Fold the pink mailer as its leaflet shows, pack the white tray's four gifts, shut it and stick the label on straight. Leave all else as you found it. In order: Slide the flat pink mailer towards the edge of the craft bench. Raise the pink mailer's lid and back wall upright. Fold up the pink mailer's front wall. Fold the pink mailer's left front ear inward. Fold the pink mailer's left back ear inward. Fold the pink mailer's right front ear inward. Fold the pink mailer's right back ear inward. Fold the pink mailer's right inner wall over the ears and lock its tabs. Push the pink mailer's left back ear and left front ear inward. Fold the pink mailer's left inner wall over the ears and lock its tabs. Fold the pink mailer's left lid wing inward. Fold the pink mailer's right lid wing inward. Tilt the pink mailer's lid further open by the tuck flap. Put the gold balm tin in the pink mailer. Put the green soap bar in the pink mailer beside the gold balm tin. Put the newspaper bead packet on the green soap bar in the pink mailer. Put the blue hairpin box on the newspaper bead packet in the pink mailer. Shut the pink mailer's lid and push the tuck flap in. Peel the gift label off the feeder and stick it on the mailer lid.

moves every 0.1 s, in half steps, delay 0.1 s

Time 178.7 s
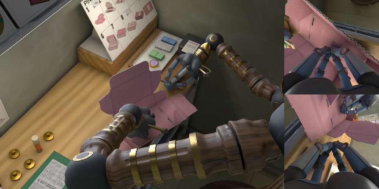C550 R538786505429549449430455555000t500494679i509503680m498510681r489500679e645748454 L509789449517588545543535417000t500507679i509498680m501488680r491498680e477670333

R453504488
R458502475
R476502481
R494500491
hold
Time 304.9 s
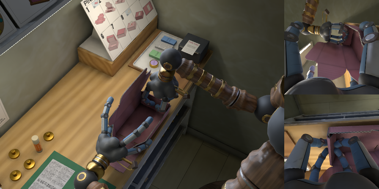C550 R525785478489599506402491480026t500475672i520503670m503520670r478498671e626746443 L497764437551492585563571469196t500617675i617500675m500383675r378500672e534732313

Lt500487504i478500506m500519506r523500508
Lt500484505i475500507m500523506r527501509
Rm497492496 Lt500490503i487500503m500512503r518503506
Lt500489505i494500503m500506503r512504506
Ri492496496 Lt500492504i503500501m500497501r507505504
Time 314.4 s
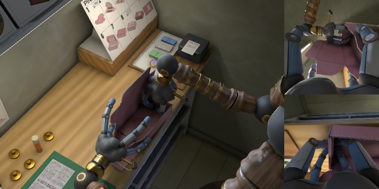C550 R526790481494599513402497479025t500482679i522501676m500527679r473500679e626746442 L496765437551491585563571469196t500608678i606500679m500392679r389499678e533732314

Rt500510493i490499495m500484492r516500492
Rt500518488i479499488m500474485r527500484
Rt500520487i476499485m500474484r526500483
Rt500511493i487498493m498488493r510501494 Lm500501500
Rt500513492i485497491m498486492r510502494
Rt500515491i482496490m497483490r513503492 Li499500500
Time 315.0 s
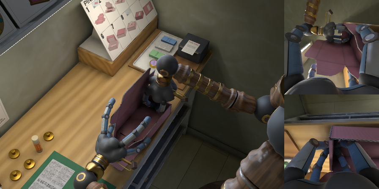C550 R526791481494599513402497479010t500486676i516503674m502517674r486499673e626746442 L496765437551492585563571469196t500608678i606500679m500393680r389499678e533732314

Rt500517489i480496487m497480488r516503490
Ri480495487 Lt500499501
Rt500510494i488497493m498488493r510502494 Li501500500
R500496500t500502499i498500499m500498499r502500499 Lm500499500
R500494500t500499500i501500500m500501500r499500500 Lt500497501i499500500m500501500
R502492500t500499500i501500500m500502500r498501500 Lt500496501i497500501m500503501r504502502
R504488501t500499500i502500500m499502500r498501500 Lt500496501i496500501m500504501r505502502
R503486503t500498500i502500500m499503500r497501500 Lt500498501i498500501m500502501
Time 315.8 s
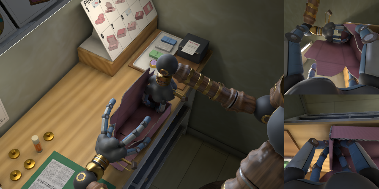C550 R526789481494599513402497479014t500484677i518503674m503518674r484498674e626746442 L496765437551492585563571469193t500607679i604500680m500394680r389499678e533732314

R502484502t500490500i508499502m498508502r491501502 Li500500501m500499500r504501501
R502486500t500487500i512497503m498512503r487502504e486498487 Li502500500r503501501
R504490501t500487501i514496504m497514504r486502505 Lt500499500r502501501
Rt500495501i512496503m497513504r493501503 Lt500500499i501500499m500499499
Rt500500501i509496503m499503502r499500502 Lt500499500
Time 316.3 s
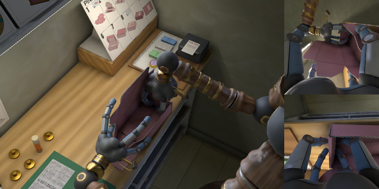C550 R526786481494599513402497479043t500469678i532502678m500532678r470500678e624746441 L496765437551491585564571469194t500607679i604500680m500394680r389499678e533732314

R502498500t500502501m500497501
Rm501493499r502500500
Rt500501500i501498500 Lt500498501m500499500
Ri499498500m500495499 Li501500500r502501501
Ri498499500 Lt500499501m500499500
Ri497500499m500496499
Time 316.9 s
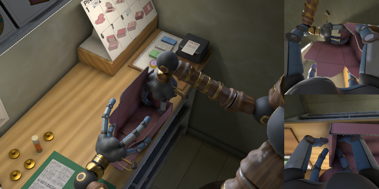C550 R525786481494599513402497479040t500471679i538498680m500531679r471500679e624746441 L496765437552491585564570469196t500609679i605500679m500392679r389499678e533732314

Ri496500499 Lt500498500
Ri496500499m500497499 Lt500496501i498500501m500502501r504502501
Ri496501499m500497499 Lt500495501i496500501m500504501
Ri496501499 Lt500497501i497500501m500503501
Li499500500
Rt500498500i500500499m500500499r498500500 Li501500500m500499500
R504500499496502501500t500496500i503500499m500503499r496500500 Lt500498501
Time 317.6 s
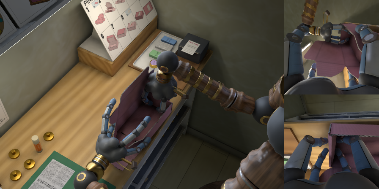C550 R525786481494599513402497479038t500471679i533500679m500529679r471500679e624746441 L496765437551491585564571469193t500607679i603500680m500395680r389499678e533732314

R507500495489504504500t500498500i502500500m499502500r498500500 Lt500499500r502502501
R505494497484502507500t500494500i508500500m499508500r494500500 Li501500499m500499499
R502488498482498508500t500498500i505499500m499505500r497500500
R502484500481498510500t500493500i510499500m499510500r493500500
R502484500481498512500t500494500i509499500m500507500r494500500 Li501500500m500499500r503501501
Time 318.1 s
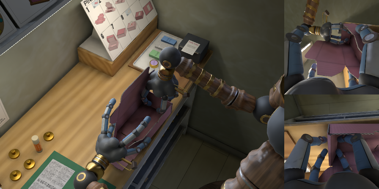C550 R526785480490599503402490481050t500465679i539500679m500535678r466500679e625746442 L496765437551491585564571469195t500608679i604500680m500394680r388499678e533732314

R504484501478496516500i508499500m500504500 Li501500500m500499500
R503484503476496517500i505499500 Lm500499500
R503490505483498511500 Lt500499501r502501501
R503496503493500505500i500499500
Ri498500500 Li501500500
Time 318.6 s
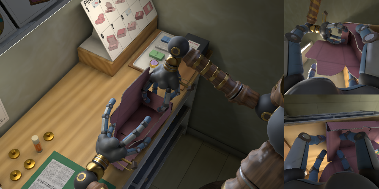C550 R525781479478596485405475482062t500459679i549500679m500541678r460500679e628747445 L496765437551491585564571469196t500608679i605500679m500392679r389499678e533732314

Ri497500500 Lt500497501i499500501m500501501r503501502
R502500500t500502500i500500501r501500500 Lt500496501i497500501m500503501r505501502
R502502500504500499500t500504500i494500500m500496500r504500500 Li496500501m500504501
R504506501507500495500t500505500i489500500m500494500r505500500 Lt500496501
R503510503509500494500t500505500i487500499r505500500 Lt500497500m500501500
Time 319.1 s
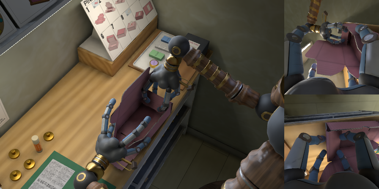C550 R525782479478596485405475482059t500461679i548500679m500540678r461500679e629747445 L496765437551492585563571469193t500607679i604500680m500395680r389499679e533732314

R503510503509500494500t500499500i486499499m500495500r506500500 Lt500498501i501500500m500499500r503502501
R506510501507502495500t500498500i500499499m500491500 Lt500500501m500498499r502502500
R507508504505502497500t500498500m500495500r506500500 Lt500501500i502500499m500497499
R507508504503500497500m500501500r510500500 Lr501501500
R507506504t500506498i489500497m500493496r507500497
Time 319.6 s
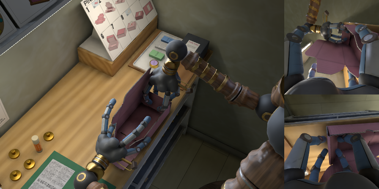C550 R526784480482598492404481481050t500463679i539500679m500532679r468500679e629747445 L496765437551491585564571469194t500607680i604500680m500394680r390499678e533732314

R505504503500500500500m500492496r505500496 Li502500500m500499500
R505502505497500503500t500506498i487500497m500490496r504500496 Lm500499500r501501501
Rt500504499i492500498m499491497r504501498 Li501500500
Rt500504499i493500498m499492497r505501498 Lt500498500i499500500m500501500r502501501
Rt500504499i493499498m499492497r506501498 Lt500497501i498500500m500502501r503501501
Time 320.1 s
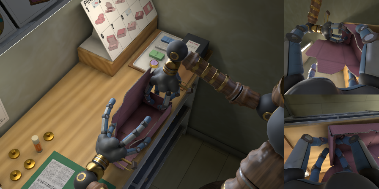C550 R527786481482598491404480481037t500470677i528501676m501526676r476499676e630747446 L496765437551491585564571469196t500608679i606500680m500392679r389499678e533732314

Rt500504498i493499497m499491497r507501497 Lt500498501
Rt500505498i493500497m499491496r508501496 Lm499500500r502501501
Rt500505498i493500497m499491496r509501496 Lt500499500i501500500m500499500
R502500498t500504499i494500497m499492496r509501496
Rt500504499i494500498m499491496r510502496 Lt500499500
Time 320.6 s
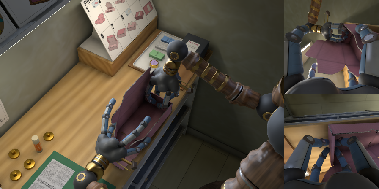C550 R527785481482598491404480481022t500477674i520500673m501519674r480498674e630747446 L496765437552491585564570469195t500607679i604500680m500393680r389499679e533732314

Rt500504499i493500497m499491496r511502495
Rt500504498i492500497m499490495r512502494
Rt500504498i492499496m499490494r512503493 Lt500499500m500500499
Rt500504498i492499496m498489494r513503493
Rt500504498i491499495m498489493r514504492 Lr501501500
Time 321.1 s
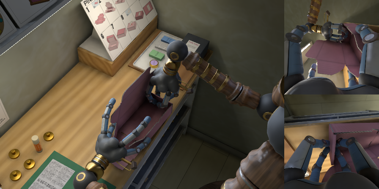C550 R527786481482598492404480482015t500481673i516501672m502515673r483497674e630747446 L496765437552492585563570468196t500608679i605500680m500393680r389499679e533732314

Rt500505498i490499495m498488493r515504492 Li501500500m500499500
Ri489499494m497487492r516504491
R502500500t500505497i488498493m497486491r516504490 Lt500500501
R502502500t500506496i487498492m497485490r517505489
R502504500i487498491m497484489r518505488 Lt500499501i499500500r502501501
R502504500t500507496i486498491m496483489r519505488 Lt500496501i496500501m500503501r504501501
R502506500t500507496i485498490 Lt500493502i493500502m500507502r506501502
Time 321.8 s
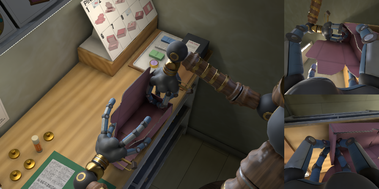C550 R527786481482598492404480482012t500482673i515501672m502514673r484496673e630747446 L496765437552492585563571468196t500609679i606500680m500392679r389499678e533732314

R504508501t500508496i484498490m496482488r520506487 Lr505502502
R504508501r520507487 Lt500496501i498500500m500502501r503503501
Ri484497490 Lt500497501i502500500m500498500r501503501
R502508500m495482488 Lt500498500i503500499m500497499
Rr520508487 Lt500499500i503500499m500497499r500503500
Li502500499
Ri484496490 Li502500499m500498499
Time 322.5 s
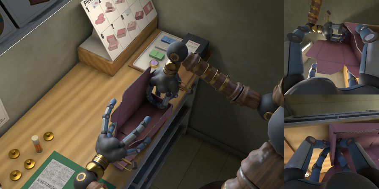C550 R527787481481598492404480481011t500483673i515501672m502513672r485496673e630747446 L496765437551492585563571469194t500608679i603500680m500394680r391498679e533732314

Rr520509487 Lt500499501i502500499m500498499r500502500
R504512501t500507496m494482488
R502514500
R502516500r520510487 Li501500500
R502518500t500508495i485499490m498482488r519504487
R502520500
R502522500r519504488 Lt500497500i499500500m500501500r501502500
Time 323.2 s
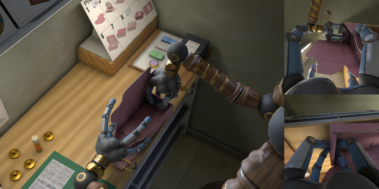C550 R527787481481598492404480481010t500484672i515502671m503513672r486495672e630747446 L496765437552492585563571469196t500609679i606500679m500392679r390499679e533732314

Rm497483489 Lt500496501i498500501m500502501r502502501
Lt500497501
Lt500498501i499500500m500500501
Lm500499500
Lt500499500i501500499r501502500
R502522498
R502524498 Lm500499499
R502528500 Li501500500
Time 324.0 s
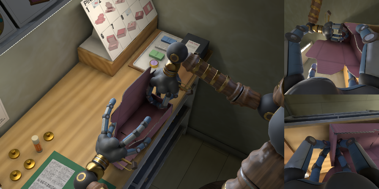C550 R527787481481598492404480481009t500484671i514503671m503513672r487495672e630747446 L496765437551492585563571469196t500608679i605500679m500393680r390499679e533732314

R502530500
R502530500
R502532500
hold
hold
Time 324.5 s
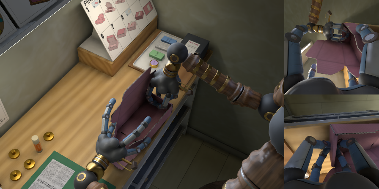C550 R527788481481598492404480481008t500485670i514503670m504513671r488494671e631747446 L496765437551492585563571469196t500608678i606500679m500392679r390499678e533732314

hold
R500530498
R500532498
R502532498
R502534498
hold
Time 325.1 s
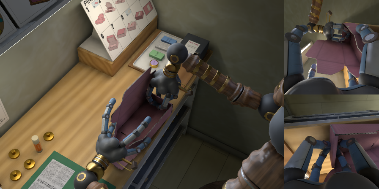C550 R527789481481598492404480481008t500485670i514504670m504513671r488494671e631747446 L496765437551492585563571469196t500608678i606500679m500392679r390499678e533732314

R500532500
hold
R500530498
R500532498
hold
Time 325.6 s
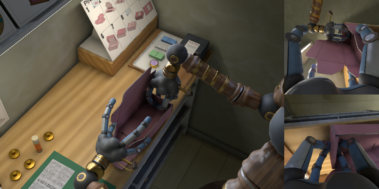C550 R527790481481598492404480481008t500485670i514504670m504513671r488494670e631747446 L496764437551492585563571469196t500608678i606500679m500392679r390499678e533732314

hold
hold
R500524498
R500520498
R500516498
R502514498
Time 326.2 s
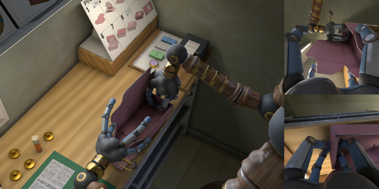C550 R527790481482598492404480481008t500485670i514503670m504513671r488494671e631747446 L496765437551492585563571469196t500608678i606500679m500392679r390499678e533732314

R502514498
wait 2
Rt500501500i492497496m496489494r509506495
R502512498t500497503i497497500m496494498r504506499
Rt500495504i500497502m496498500r501506501
Rt500494504i503497502m496500501r498506502
Rt500495503i504498502m497502501r497505502
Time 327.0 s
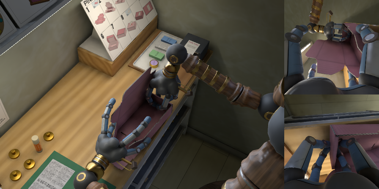C550 R527790481482598491404480481012t500482672i516503672m503514673r487494672e631747447 L496765437551492585563571469196t500609678i606500679m500392679r390499678e533732314

R502504500i505498502m498504502r496505502
Rt500496502m497503502r496505502
Rt500498502m498500501r499504502
Rt500498501i501499501m498500500r499503501 Lr501501501
Rt500497502m499500500
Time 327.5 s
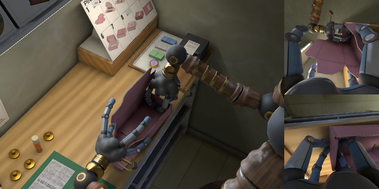C550 R526791481482598491404480481020t500478675i521500675m501518676r483498675e631747447 L496765437551492586563571469196t500608678i606500679m500392679r389499678e533732314

Ri501500501
Rr499502501
R502502500500500498500
R498496500508500491500t500496502i502500501m499502501r497502501
R496488499515502487500t500494502i505500502m499507502r492502502
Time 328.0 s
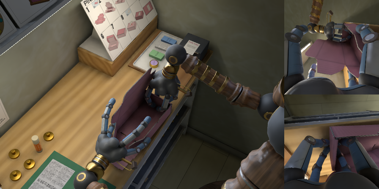C550 R526791481483598492403482481022t500478676i522500676m501519676r482498676e631747446 L496765437551492586563571469196t500608678i606500679m500392679r389499678e533732314

R495486497512502490500t500491502i510500503m499513503r486502503
R499490496i509500502m499512502r488502502
R500494498502500498500t500495501m499510501r491502501
R504498501i504499501r497500501
Rm499501500
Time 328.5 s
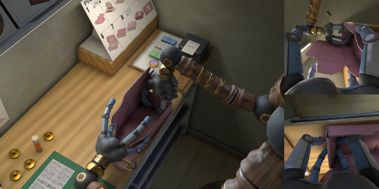C550 R525788480489599499402489481047t500467679i532501679m500534679r466500679e626746443 L496765437551491585564571469196t500608679i606500679m500392679r388499678e533732314

Rm500499500r501500500
R502500500i501499500
hold
R502498500t500497500i504499500m500502500r497500500
R505492497502500502500t500496500i505499500m500504500r496500500
R506484491503500505500t500498500m500502500r497500500
R504480493501500506500t500495500i507499500m500506500r494500500
